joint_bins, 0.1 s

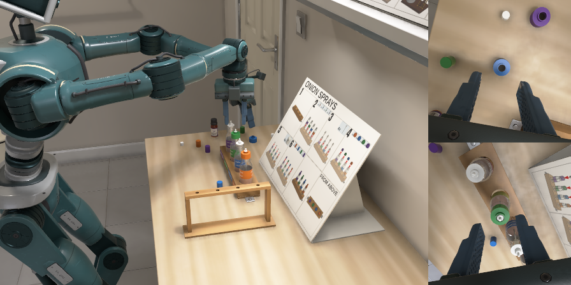R joints 99 9 -99 60 -78 88 154, 564 -39 1015, 0 0 -100, 97 -24 0, 39. L joints 91 15 -106 53 -88 69 -134, 646 137 927, 21 2 -98, 12 -99 1, 44. Torso joints 413. Base. Camera 301 -1313 1575, 14 89 -44, 98 -17 -4

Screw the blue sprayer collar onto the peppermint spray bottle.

128 128 128 128 128 128 128 90 127 126 129 124 129 128 125 102 128 128 128 128
